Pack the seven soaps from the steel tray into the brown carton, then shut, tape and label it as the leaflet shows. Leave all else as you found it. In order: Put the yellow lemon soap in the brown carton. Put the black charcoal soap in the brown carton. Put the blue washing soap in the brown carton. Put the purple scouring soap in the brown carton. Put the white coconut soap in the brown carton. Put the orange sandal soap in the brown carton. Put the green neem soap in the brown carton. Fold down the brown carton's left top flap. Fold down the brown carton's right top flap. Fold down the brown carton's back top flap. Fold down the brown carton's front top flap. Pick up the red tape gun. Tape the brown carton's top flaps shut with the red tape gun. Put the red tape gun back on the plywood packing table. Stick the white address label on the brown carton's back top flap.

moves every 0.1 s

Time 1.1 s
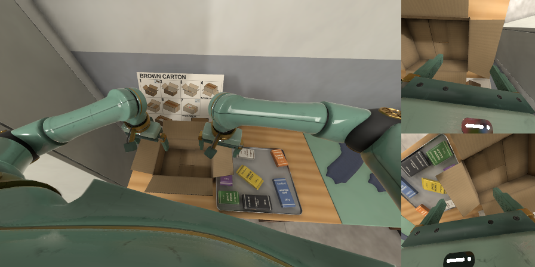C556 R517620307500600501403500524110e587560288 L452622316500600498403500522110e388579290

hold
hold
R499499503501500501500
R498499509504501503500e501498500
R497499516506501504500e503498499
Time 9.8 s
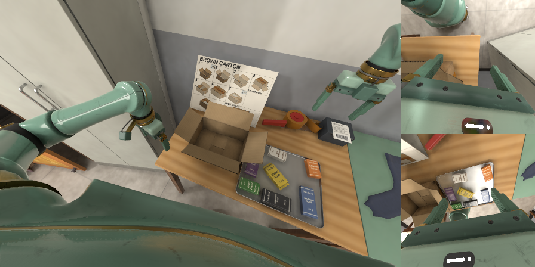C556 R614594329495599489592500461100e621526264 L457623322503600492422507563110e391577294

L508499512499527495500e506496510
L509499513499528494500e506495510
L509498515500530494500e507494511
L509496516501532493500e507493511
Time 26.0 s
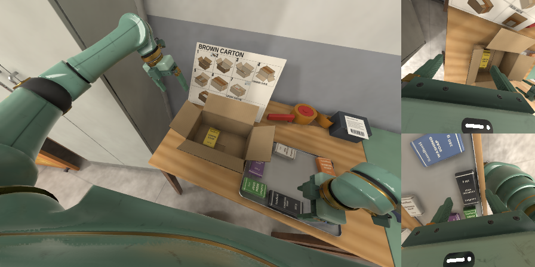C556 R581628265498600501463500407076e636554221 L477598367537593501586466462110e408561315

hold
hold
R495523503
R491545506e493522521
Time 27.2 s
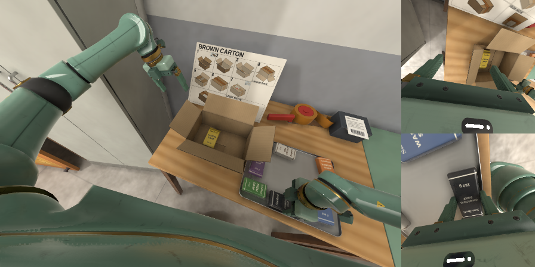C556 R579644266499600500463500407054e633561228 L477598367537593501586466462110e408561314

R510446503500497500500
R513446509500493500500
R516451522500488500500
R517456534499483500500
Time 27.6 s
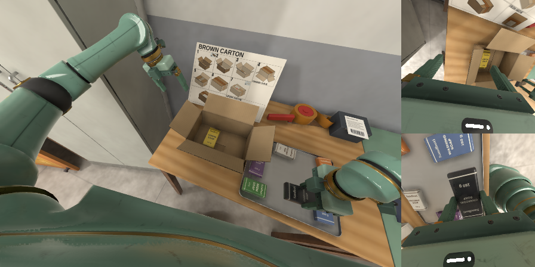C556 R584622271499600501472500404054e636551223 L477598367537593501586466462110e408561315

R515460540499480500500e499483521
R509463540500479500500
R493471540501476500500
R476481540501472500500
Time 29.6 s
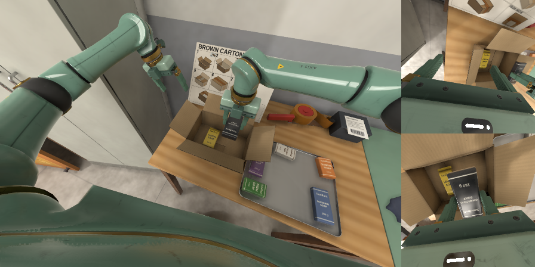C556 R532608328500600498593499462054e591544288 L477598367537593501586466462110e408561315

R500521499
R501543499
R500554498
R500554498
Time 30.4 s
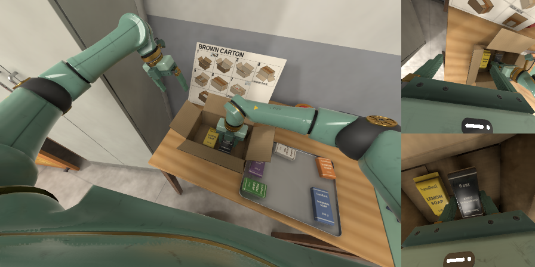C556 R532643328500600498593499462054e585565286 L477598367537593501586466462110e408561314

R501511500501500500512
hold
R500500500
hold
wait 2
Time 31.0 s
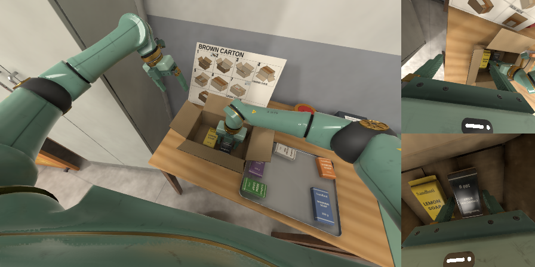C556 R532646329500600499593499462066e585567286 L477598367537593501586466462110e408561315

R501477499
R502454499
R502443500
R501444499
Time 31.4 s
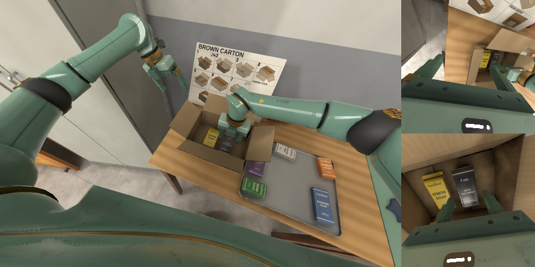C556 R533631329500600499593500462066e589558287 L477598367537593501586466462110e408561315

R503443498
R509446494499500500511
R520459484499499500500
R532474474500498500500
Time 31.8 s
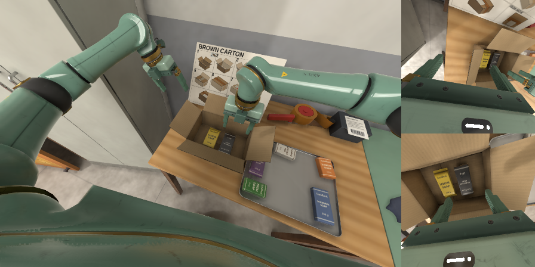C556 R535612327500600499593500462077e596545285 L477598367537593501586466462110e408561314

R540488468500498500500
R543496468499498500500
R543499467499498500500
R543499467499498500500
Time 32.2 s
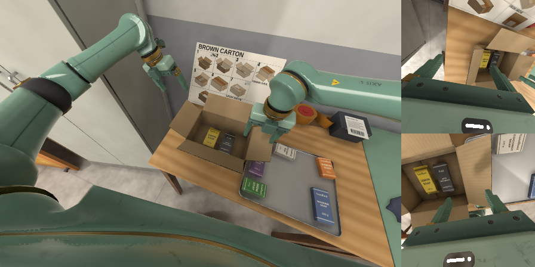C556 R552607314500600499594500465077e613542273 L477598367537593501586466462110e408561315

R543499467499498500500
R543500468499498500500
R543504468
R543508468500499499500
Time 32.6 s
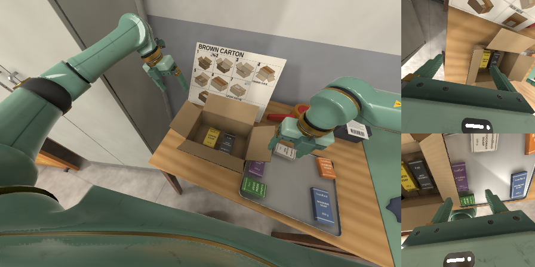C556 R572608299499600499595501468077e627541254 L477598367537593501586466462110e408561315

R543512468500498499500
R542515468
R541519469499499500500
R540521470
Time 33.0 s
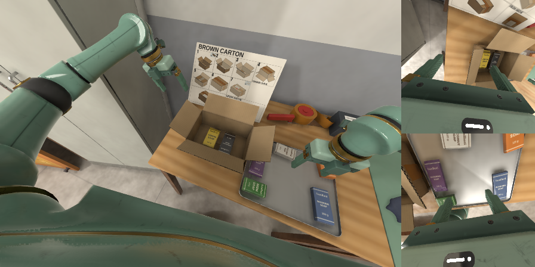C556 R587613288499600499595500470077e635543233 L477598367537593501586466462110e408561315

R540523471
R539523471500499499500
R539522472
R537519474500499500500
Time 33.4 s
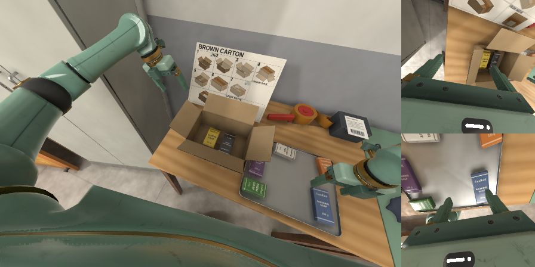C556 R606624274500600499596500471077e637544213 L477598367537593501586466462110e408561315

R525512482
R510505492
hold
hold
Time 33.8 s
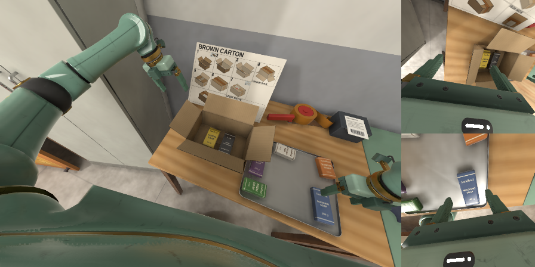C556 R612628269499600499596500472077e636544207 L477598367537593501586466462110e408561315

R500499500
hold
R500502499
R499516495
R498531492500500499500
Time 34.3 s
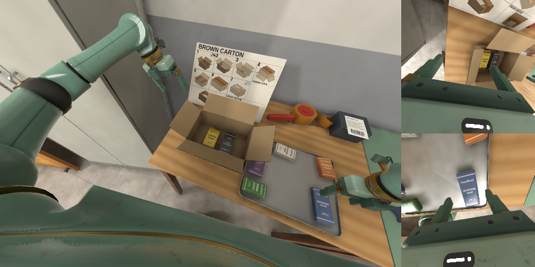C556 R612630268499600499596500472077e637544207 L477598367537593501586466462110e408561315

R498538492
R498537494
R499528496
R499517498
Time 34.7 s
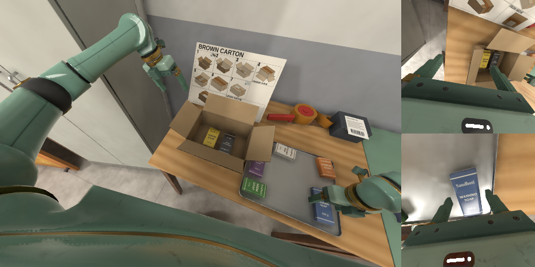C556 R611645266500600498596499472077e637548212 L477598367537593501586466462110e408561315

R499507499
R500502500
hold
R500500500500500500464
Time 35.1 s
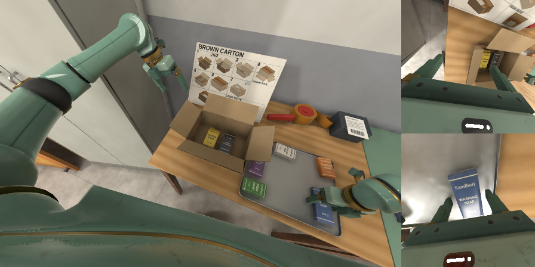C556 R611647266500600499596499472077e637549213 L477598367537593501586466462110e408561315

hold
hold
hold
R500496500
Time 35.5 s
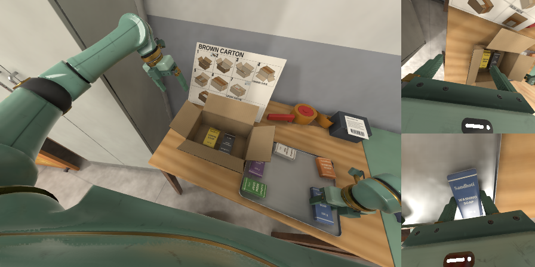C556 R611647266500600498596499472053e637549213 L477598367537593501586466462110e408561315

R501479500
R500461502
R494452506
R486453511
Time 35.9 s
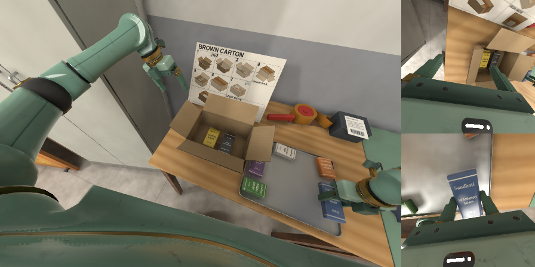C556 R610632268500600499596499472054e636545208 L477598367537593501586466462110e408561315

R475460520500501500500e502494518
R465469528
R460473532500501500500
R457476532
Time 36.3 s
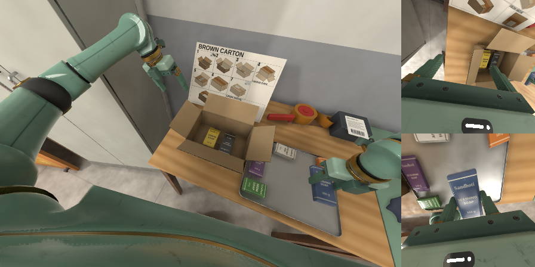C556 R598620277500600499595499470054e637543220 L477598367537593501586466462110e408561315

R457477532500501501500
R457478532500501500500
R456480533500501500500
R455482534500501500500
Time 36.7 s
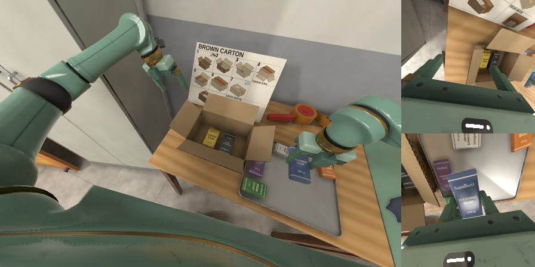C556 R577610293501600498595499469054e632542244 L477598367537593501586466462110e408561315

R454487533500501501500
R455492532501502501500
R454496531e466500546
R453498530501501500500e464499543
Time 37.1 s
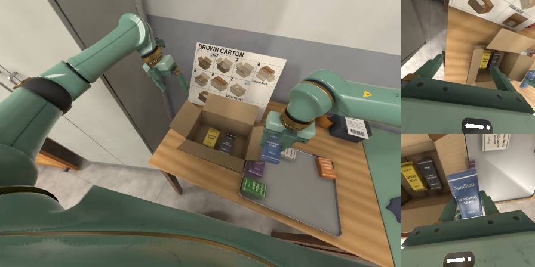C556 R558607307500600498594499467054e619542266 L477598367537593501586466462110e408561315

R452499530501501500500
R452499530
R451499530501501500500
R451500529501502500500
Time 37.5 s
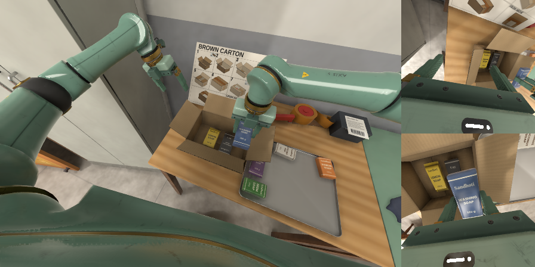C556 R537607320501600498594499465054e601542282 L477598367537593501586466462110e408561315

R452501530501502501500
R453501532
R455499533501501500500
R458497532501501500500
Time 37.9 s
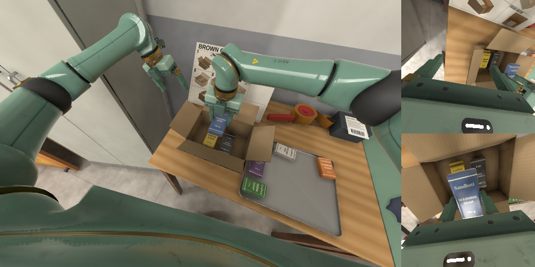C556 R517607333500600497593499463054e579543292 L477598367537593501586466462110e408561314

R473497521
R491499508
hold
hold
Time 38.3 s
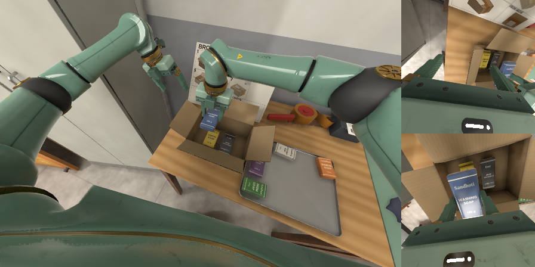C556 R513607337500600499593500463054e570543294 L477598367537593501586466462110e408561315

hold
hold
R500519500
R500539500
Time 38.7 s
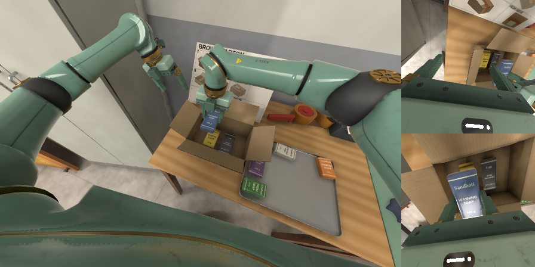C556 R513612337500600498593499463054e570545294 L477598367537593501586466462110e408561315

R500549499
R500547498
R501546498
R501543498
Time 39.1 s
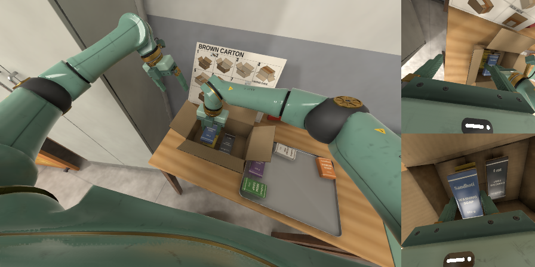C556 R513630337500600498593499463054e567557292 L477598367537593501586466462110e408561315

R501533499
R500522500501501500514
R500510500501501500512
R501503499500500500500
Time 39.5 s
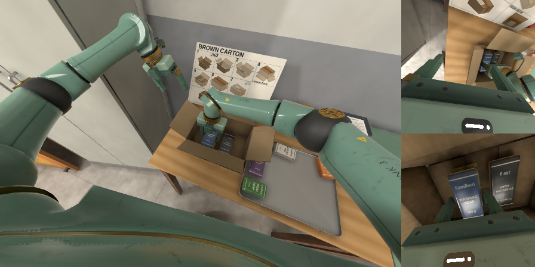C556 R513641337500600499592500462066e564563291 L477598367537593501586466462110e408561315

hold
hold
hold
R500478500
R501457500
